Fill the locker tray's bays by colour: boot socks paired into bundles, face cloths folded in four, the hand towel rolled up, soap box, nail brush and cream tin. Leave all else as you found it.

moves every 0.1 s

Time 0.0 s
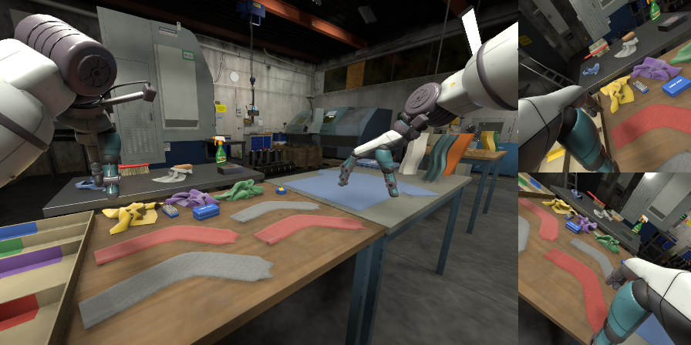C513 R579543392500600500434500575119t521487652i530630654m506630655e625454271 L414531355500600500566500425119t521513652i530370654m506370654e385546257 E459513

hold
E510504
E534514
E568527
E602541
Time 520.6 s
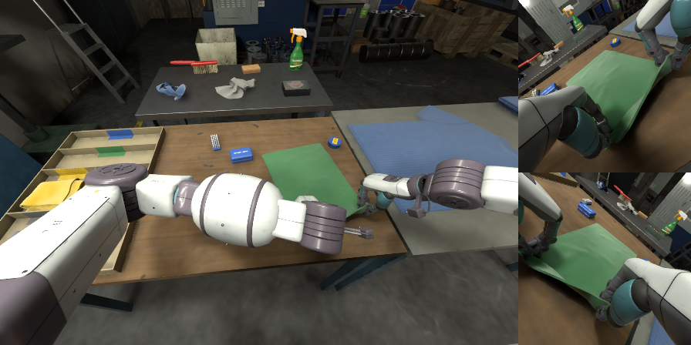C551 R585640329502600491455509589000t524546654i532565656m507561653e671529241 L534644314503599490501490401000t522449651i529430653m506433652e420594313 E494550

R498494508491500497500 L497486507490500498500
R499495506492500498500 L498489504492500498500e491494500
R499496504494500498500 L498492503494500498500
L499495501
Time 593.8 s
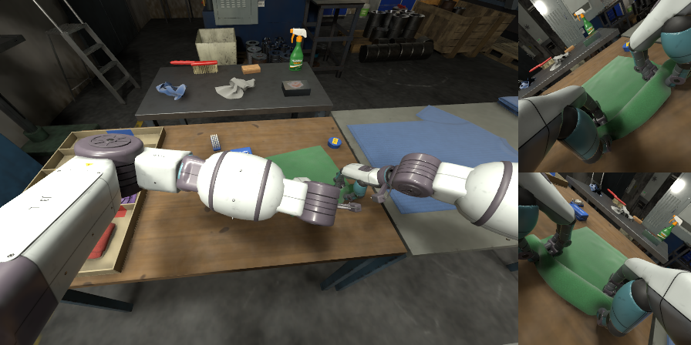C550 R576647347500600500458500591011t524547649i530577652m506580652e668558249 L533647334500600500508500400011t523453649i530424652m506420652e422579321 E494550

Rt499504499i500495499m500497500 Lt500497500i500504500
Rt499498501i500498500m500499501 Lt499501501i500501501m500502501
Rt499496502i500500501m500500501 L500502500t499503502
R500503501t499495502i500501501 L500503500t499504502i500500501
Rt499495502 Li500499501m500501501
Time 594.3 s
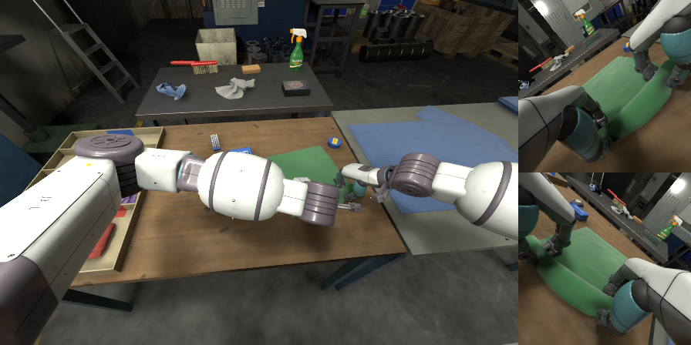C550 R576647347500600500458500591014t522543651i530576653m506579653e668558249 L533647334500600500508500400013t522456651i530424653m506421653e422579321 E494550

Rm500501501 L500503500t499503501
Rt499496501i500502501 Lt499504501i500498501m500500501
R501502500t499495501i500504501m500502501 L500503500t499507501i500496500m500498500
Rt499494501i500505501 Lt499508502i500496501m500497501
Rt500495501m500503501 Li500496501
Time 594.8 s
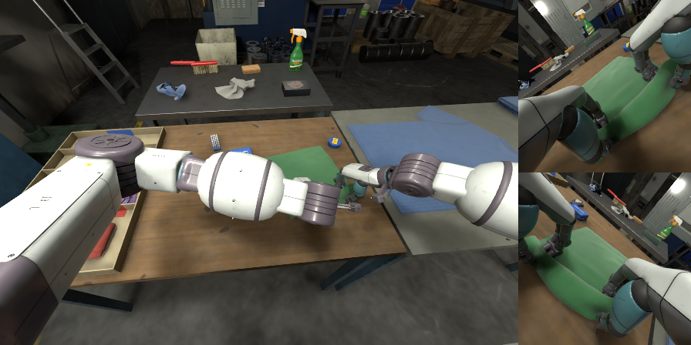C550 R576647347500600500458500591022t521537653i530579654m506580654e668558249 L533647334500600500508500400020t521461653i530421654m506420654e422579321 E494550

R500503501t500496501i500504501 L500502500t500507501i500496501m500497501
Rt500500501i500502501m500500501 Lt500502501i500500501m500500501
Rt500502500m500501501 Lt500497500i500501500
Rt501510498i500496499m500498500 Lt501492499i500504499m500502500
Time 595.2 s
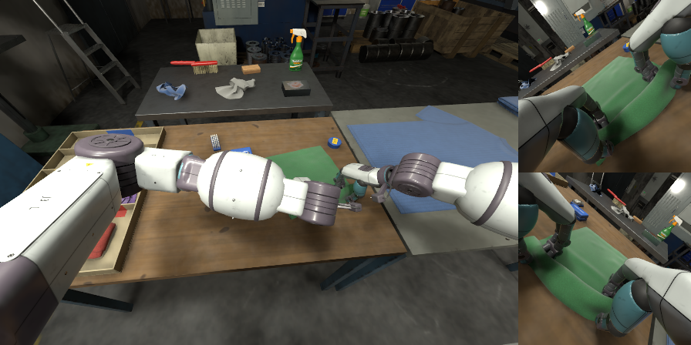C550 R576647347500600500458500591022t521537653i530579654m506580654e668558249 L533647334500600500508500400021t521462653i530421655m506420655e422579321 E494550

Rt501516496i500492498m500495499 Lt501489497i500506498m500503499
Rt501517495i500490497m500495498 Lt501491498i500506499m500504499
R501502500t502518494i500488497m500493498 Lt501489497i500508498m500504499
Rt502518494i500487496m500494498 Lt501485495i500510497m500505498
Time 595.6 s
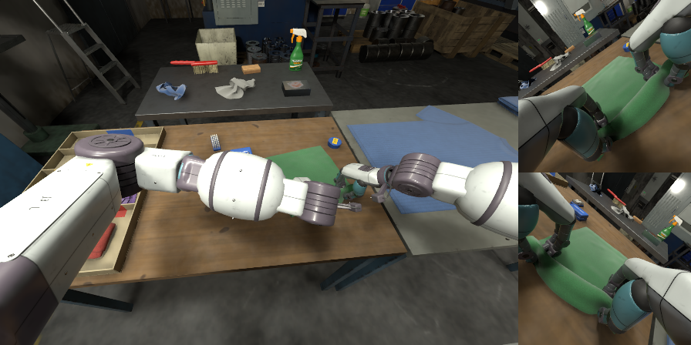C550 R576647347500600500458500591006t522548651i530575653m506575653e668558249 L533647334500600500508500400010t522455652i530426654m506423654e422579321 E494550

Rt502518493i500487495m500494498 Lt502479492i499514495m500508497
R500503500t502519493i499485495m500494498 L500503500t502479492i499514495
Rm501493498 Lt502479492
Li500514495m501506498
Rt502520493i500484495m501493498 Lt502479492m501507498
Rt502520492
Rm500493497 Lt502478492
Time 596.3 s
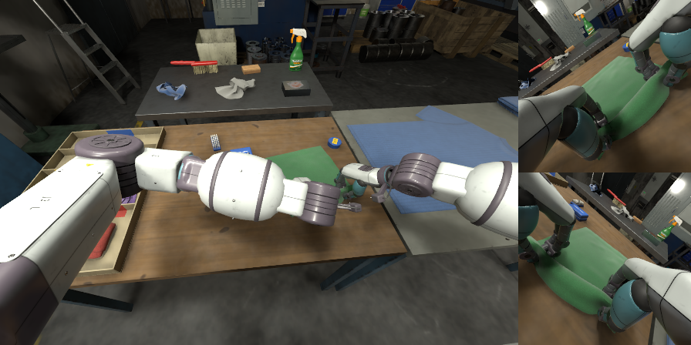C550 R576647347500600500458500591004t522549651i530574654m506573654e668558249 L534647334500600500508500400006t522453652i529427654m506425653e422579321 E494550

Rt502521492i499483494m500492497 L500503500i499515495
hold
Lt502478491m500508497
R501503500t502522491m500492497 Li500516494
Ri500482494
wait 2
R501500501498500499500m501492497 L499500502497500500500
R501496502496500499500 L499496503495500499500
R501492504493500498500t502523491 L499491504493500499500
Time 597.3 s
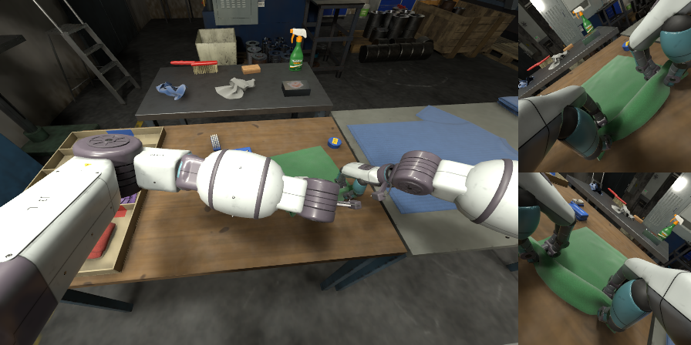C550 R576646347501600498458502591004t522548652i530573654m506572654e668558249 L533646334501600497508497400006t522453652i530427654m506426653e421579321 E494550

R501489506491501497500 L498488504491500498500t502477491
R500488507490500497500m500492496 L498488505490500497500
R500489506489500497500i499483493 L498491505489500497500
R499492507488500496500 L498493506488500497500e491496499
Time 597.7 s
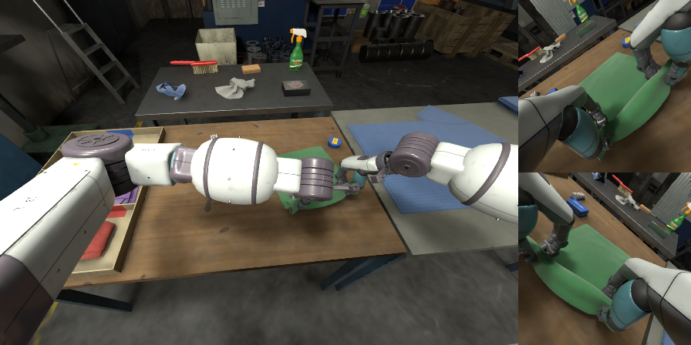C550 R576642349504599485458516589004t522548652i530573654m506572653e666562254 L533642335504599484508484402006t522453652i530427653m506426653e417578320 E494550

R499495508487500496500m500492497 L497494507487500497500e490496498
R499497509486500496500 L497496508486500496500m501507498e490499497
R499497510486500496500 L497497508486500496500e491502497
R498498510486500495500i500483494 L497499508486500496500e493503497
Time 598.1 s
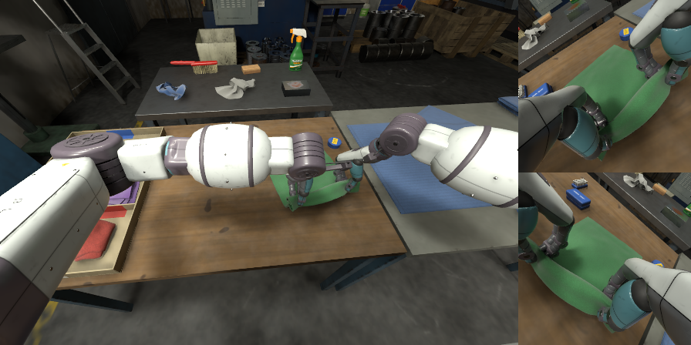C551 R576640351508594467459534585004t522547652i529572654m505571653e660569264 L533640337508594466507466406006t522454652i530428653m506427653e414577319 E494550

R497498510486500495500t502525490 L497499509486500496500i499515495m500507497
R497499510486500496500 L497499509486500496500
R498500510486500496500 L497500510486500496500t502475490
R498501510486500495500m501493497 L497501510486500496500i500515494
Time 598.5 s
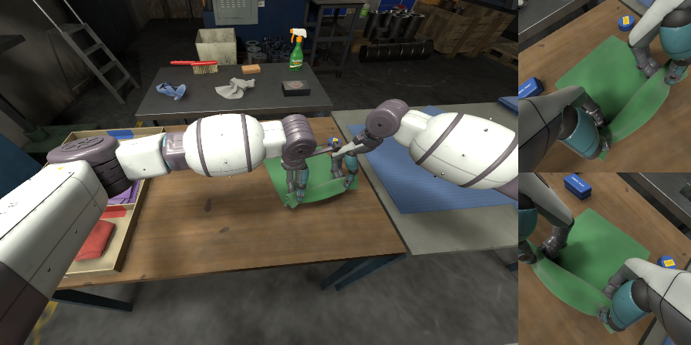C550 R575639354513585449461551577004t522547653i530571654m505570653e653575275 L532639340513585449505448414005t522453652i529428653m506428653e413579318 E494550

R498502510486500495500 L497503510486500496500
R497505509486500496500 L496505510486500496500
R497507510486500496500 L496508511486500496500m500507498
R497509510486500496500t502527489m500493497 L496509511486500496500
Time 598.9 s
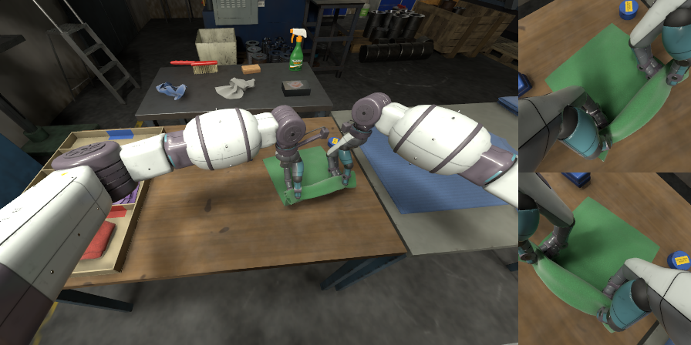C550 R574640357517573434465567565004t523546653i530571654m506570653e644580287 L531640344517573434501433426005t522454652i530429653m506428653e414582317 E494550

R498510511487499496500 L496509510487500497500i499515495
R499509509489499496500 L496509508489500497500
R499506507492499497500 L497507506492500498500e504504500
R500503504496500498500i499484493 L498505503495500499500t503473489i500515494m501507497e502501500
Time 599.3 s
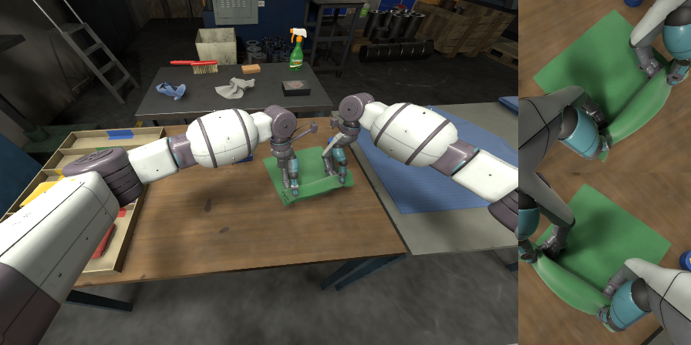C551 R573643360520561423467578553003t523546653i530571654m506570653e635584295 L530643347520561423498422437004t522454653i529430653m505430653e416586316 E494550

hold
Ri500484494
hold
R501501500
hold
